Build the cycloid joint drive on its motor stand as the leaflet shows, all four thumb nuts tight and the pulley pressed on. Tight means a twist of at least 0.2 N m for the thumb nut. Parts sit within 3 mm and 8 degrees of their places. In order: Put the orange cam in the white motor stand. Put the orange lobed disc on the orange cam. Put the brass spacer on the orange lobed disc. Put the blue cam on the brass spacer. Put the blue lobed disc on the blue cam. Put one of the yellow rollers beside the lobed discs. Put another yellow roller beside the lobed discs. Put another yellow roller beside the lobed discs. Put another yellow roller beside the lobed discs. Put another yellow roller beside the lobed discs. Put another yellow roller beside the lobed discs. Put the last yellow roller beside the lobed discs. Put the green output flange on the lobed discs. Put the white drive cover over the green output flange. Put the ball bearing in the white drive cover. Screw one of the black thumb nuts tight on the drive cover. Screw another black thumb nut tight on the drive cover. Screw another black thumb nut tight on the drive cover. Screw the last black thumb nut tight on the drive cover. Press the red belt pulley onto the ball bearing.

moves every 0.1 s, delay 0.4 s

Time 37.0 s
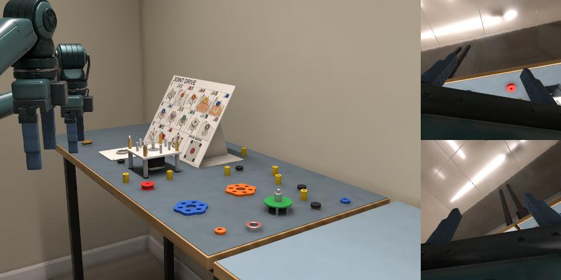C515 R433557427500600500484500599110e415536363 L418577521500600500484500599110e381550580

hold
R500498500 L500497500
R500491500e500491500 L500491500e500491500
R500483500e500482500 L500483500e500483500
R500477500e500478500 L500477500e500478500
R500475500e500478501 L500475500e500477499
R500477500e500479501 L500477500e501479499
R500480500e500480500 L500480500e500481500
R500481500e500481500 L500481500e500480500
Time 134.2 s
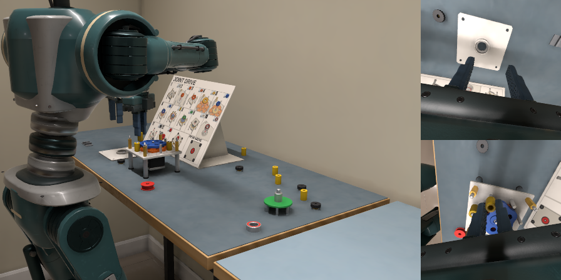C515 R443591609500600499550500587017e494524556 L414589655500600501444499583056e341526639

R500504501
R500505501
R500505501
hold
hold
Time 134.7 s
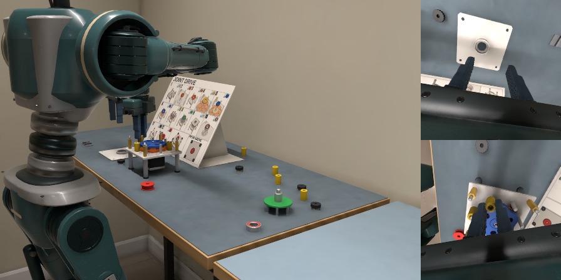C515 R443594609500600500550500587017e494525556 L414588654500600501444499583056e341526639

hold
R500500501501500500515
R500500501501500500508
R500500500
hold
hold
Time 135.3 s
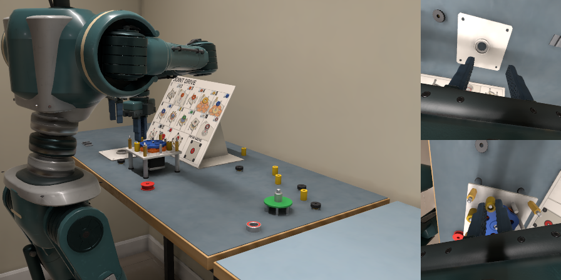C515 R443595609500600500550500587019e494526556 L414588654500600501444499583056e341526639

hold
R500492500
R501484500500500500505
R508477497500501500500
R517475492
R529484488499502500500
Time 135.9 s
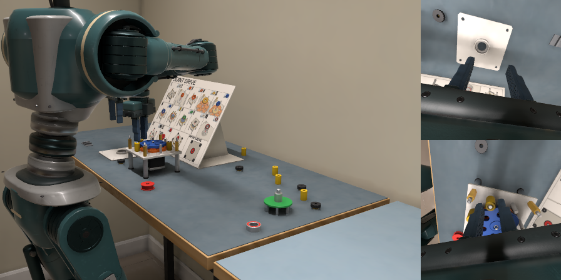C515 R443594609500600500550500587025e494525556 L414588655500600501444499583056e341526639

R537495485
R541500484500502500500
R542501484500502500504
R543501484500502500500
R543501484500502500504
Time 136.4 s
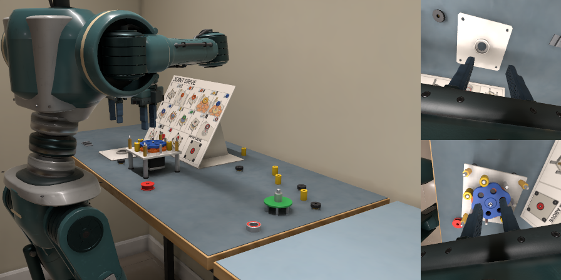C515 R455584604500600500552500586030e505519549 L414588655500600500444499583056e341526639

R543502484499503500500
R542502484
R542503484500502500500
R543503484500502500500
R543504483499502500500
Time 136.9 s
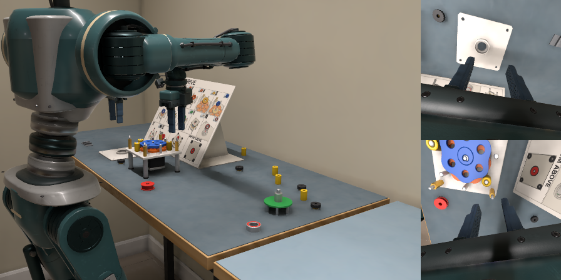C515 R478585596500600500556500583036e520519534 L414588655500600500444499583056e341526639

R543506483499503499500
R543507484500503499500
R542507484500502500500
R543508484500502500500
R543509485500502500500
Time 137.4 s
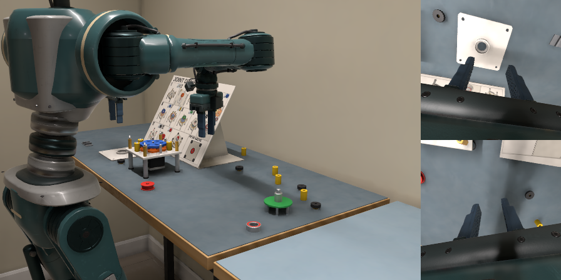C515 R502587587500600500559500581036e529519518 L414588655500600500444499583056e341526639

R542510485500502500500
R541511486500502500500
R541512486500502499500
R540513486500502499500
R541518486500502500500
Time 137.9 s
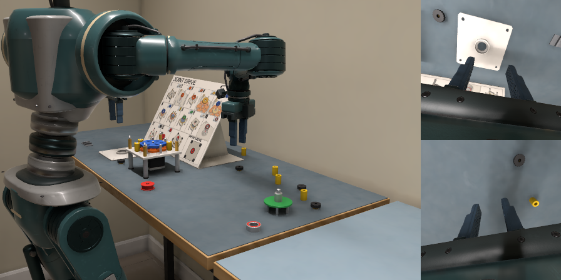C515 R526592578500600500562500578036e533522505 L414588655500600501444499583056e341526639

R539523488500502500500
R526529492500502499500
R511532496
R503528499
R500519500
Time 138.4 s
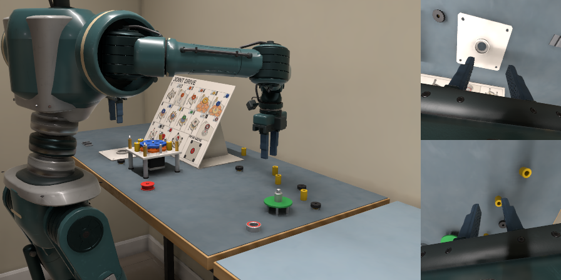C515 R548601571500600500565500576036e533527500 L414588654500600501444499583056e341526639

R499509500
hold
hold
R500500501500500500494
R501500502
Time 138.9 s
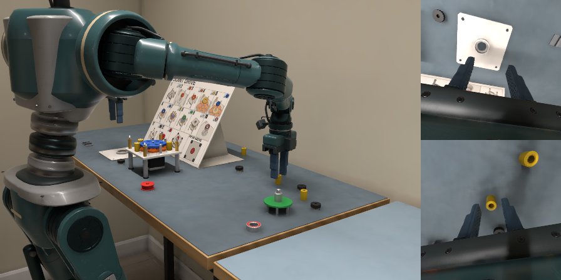C515 R551613570500600500566500575036e532533502 L414588655500600501444499583056e341526639

hold
R500500501500501500495
hold
R500500500500500500495
hold
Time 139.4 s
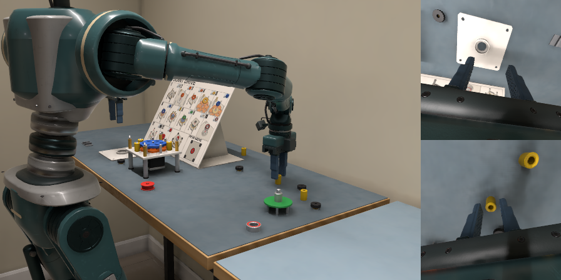C515 R551613570500600500566500575030e532533502 L414588655500600501444499583056e341526639

R500500500500500500495
hold
R500500500500500500495
hold
R500500500500500500495
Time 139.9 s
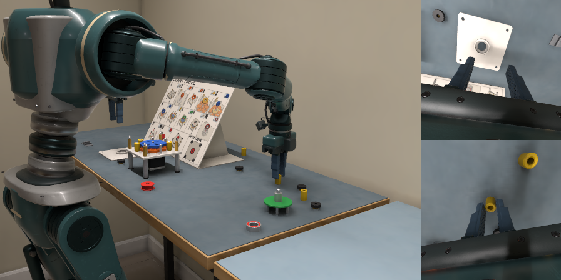C515 R551613570500600500566500575017e532533502 L414588655500600501444499583056e341526639

R500500500500500500504
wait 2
R500493500
R500484500
R500475500
R498469500
R492469503500502501500e503482497
R484474506500505501500 Le499499500
R473478509500506500500
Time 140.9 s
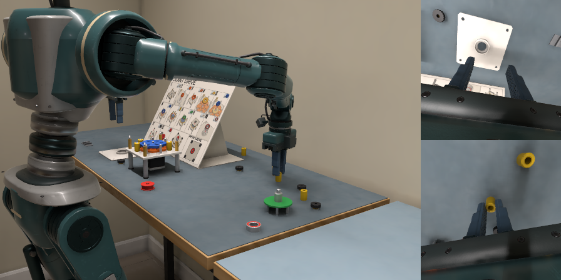C515 R551609570501600500566500575017e533530501 L414588655500600501444499583056e341526639

R464480512500506500500
R458483514500506500500
R454485517500506500500
R455487516500505501500
R457490514500505501500
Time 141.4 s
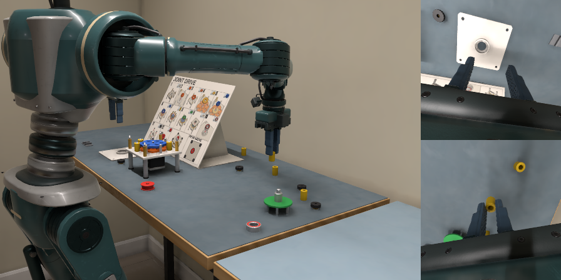C515 R542594573500600500571500570017e534521501 L414588655500600501444499583056e341526639

R459493514500506500500
R460494515500506500500
R461493516500506501500
R462493516500506501500
R463494516500505500500
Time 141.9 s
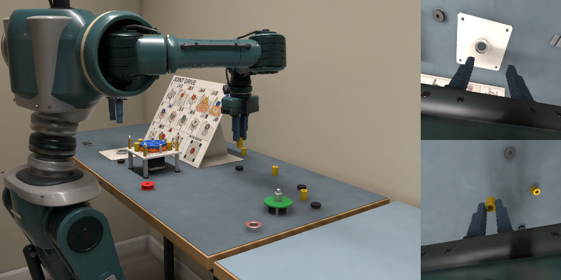C515 R518587581500600500578500562017e532519510 L414588654500600501444499583056e341526639

R462495517500505500500
R461495517500506500500
R460496517500506500500
R461497519500506500500
R463498520500506500500
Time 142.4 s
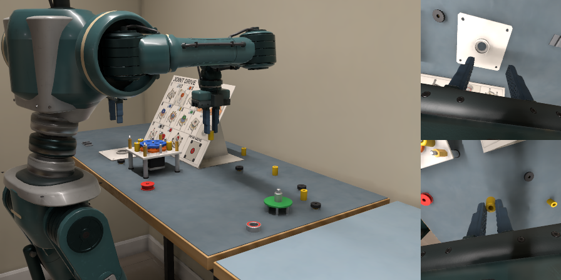C515 R496583590500600500585500553017e526518524 L414588654500600501444499583056e341526639

R463499521500505501500
R463501523501505501500
R463502524501506500500
R464502524501506500500
R468504522500505500500
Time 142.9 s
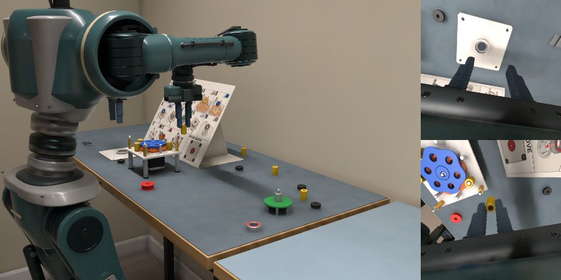C515 R475582600500600499590500543017e515518540 L414588655500600501444499583056e341526639

R473507518500504500500
R483510512
R491512507
R497508503
hold
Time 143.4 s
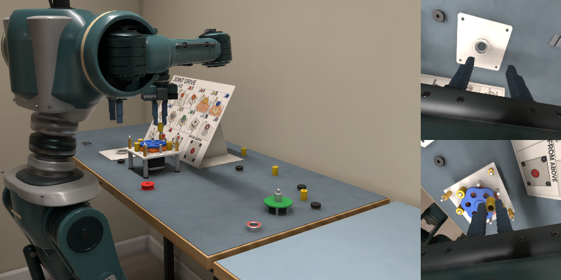C515 R456583613500600499594500533017e499520554 L414588655500600501444499583056e341526639

hold
hold
R499500500
hold
R499502499
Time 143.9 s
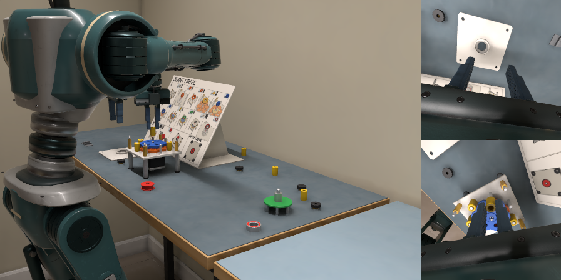C515 R452587615500600500595500532017e496522555 L414588655500600501444499583056e341526639

R500503499
R500504500
R500505501
R500505500
R500504500
R500504499
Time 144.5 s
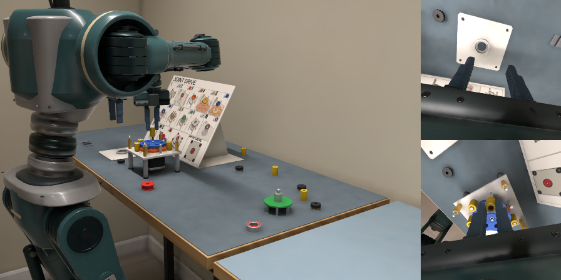C515 R452588615500600500595500532017e496523555 L414588655500600501444499583056e341526639

R500504499
R500505500
R500505500
R500504499
R500505499
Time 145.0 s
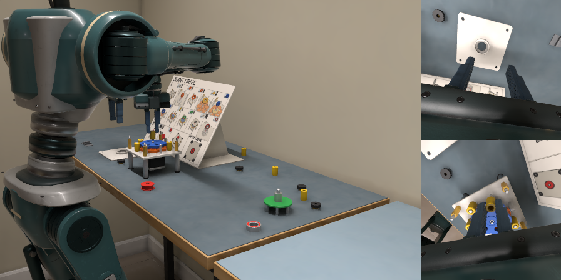C515 R452590615500600500595500532017e496524555 L414588655500600501444499583056e341526639

R500505499
R500505500
R500505500
R500504500
R500503499
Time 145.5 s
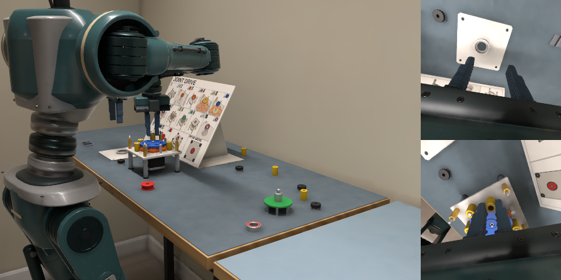C515 R452593615500600500595500532017e496525555 L414589655500600501444499583056e341526639

hold
hold
hold
R500500500500500500515
R500500500500500500508
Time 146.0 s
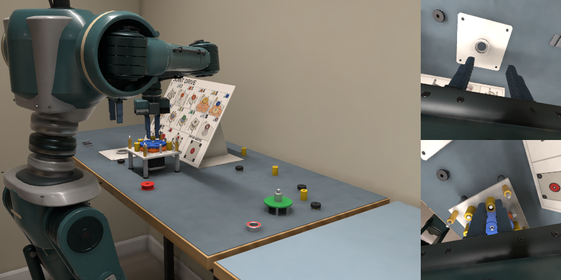C515 R452595615500600500595500532017e496526555 L414588655500600501444499583056e341526639

hold
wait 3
R500492499
R501484499500500500505
R509478495
R517477489
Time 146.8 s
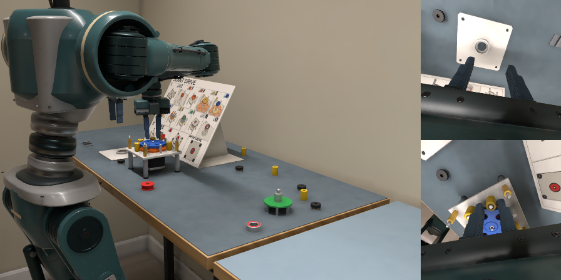C515 R452595615500600500595500532025e496526555 L414588655500600501444499583056e341526639

R526485482499500500500
R532495476499499500500
R535501473
R535502473500499500504
R537501475
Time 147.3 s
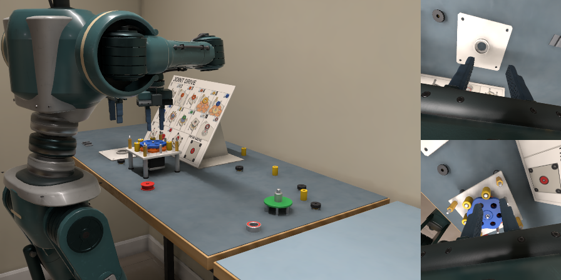C515 R457585612500600500595500532030e503520551 L414588655500600500444499583056e341526639

R538501475499499500503
R539501474
R538501473
R538501474500499500500
R537501475
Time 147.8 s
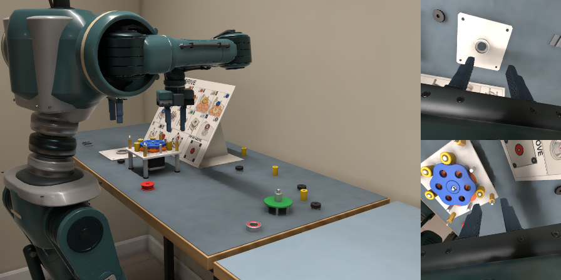C515 R477585598500600500594500534035e520519534 L414588655500600500444500583056e341526639

R537502474
R537503473499499499500
R537503473
R537503472500499500500
R538504472
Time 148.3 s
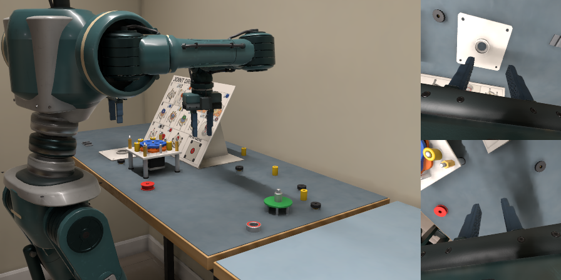C515 R498586583500600500594500535035e530519514 L414588655500600500444499583056e341526639

R538505473
R537506474499499500500
R537508474
R536508474e500499473
R537507474
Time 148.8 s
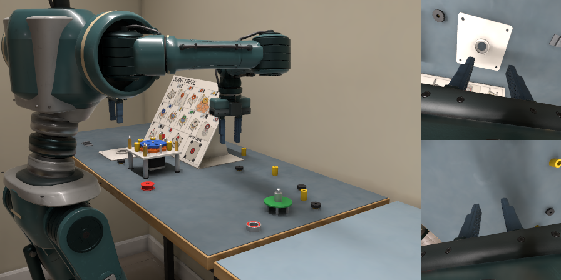C515 R519588568500600500593500537035e534520494 L414588654500600501444499583056e341526639

R537506475500499500500
R536508475
R536511475500499499500
R537515476
R536520476500499500500
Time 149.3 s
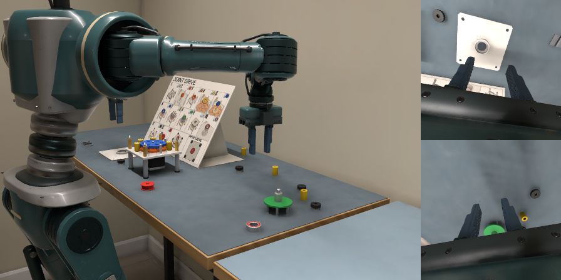C515 R539592554500600499593500538035e534521480 L414588655500600501444499583056e341526639

R533524478
R522529486
R510531495
R503526499
R500518500e500503505
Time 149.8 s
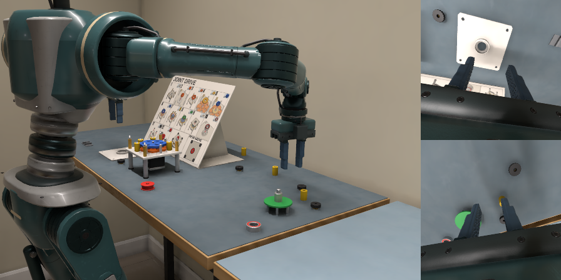C515 R559600541500600500592500540035e533525474 L414588655500600501444499583056e341526639

R500509499
R500502500
hold
hold
R500500501500500500495
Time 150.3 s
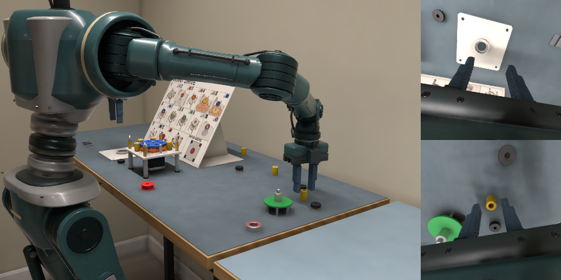C515 R563613538500600499592500540035e533528476 L414588655500600501444499583056e341525639

R501500501
R501500501500500500495
R500500501500500500495
hold
R500500500500500500495
hold
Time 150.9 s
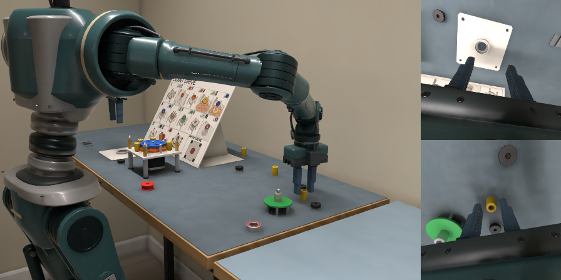C515 R564614538500600500592500540030e533529477 L414588655500600501444499583056e341526639

R500500500500500500495
hold
R500500500500500500495
hold
R500500500500500500495
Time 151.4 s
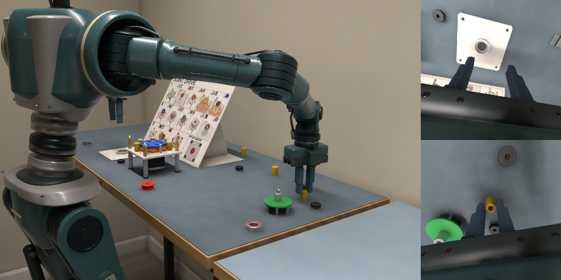C515 R564614538500600500592500540018e533529477 L414588655500600501444499583056e341526639

R500500500500500500504
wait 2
R500493499
R500485499
R500475500
R499469501
R495471504500502500500
R488477508500504500500
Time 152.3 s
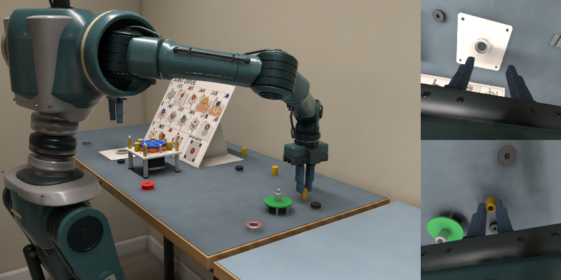C515 R564610538500600500592500540017e533527476 L414588655500600501444499583056e341526639

R479482514500505500500
R471483520500505500500
R464485524500505500500
R460486527500505500500
R457489527499505501500e503493520 Le499500500
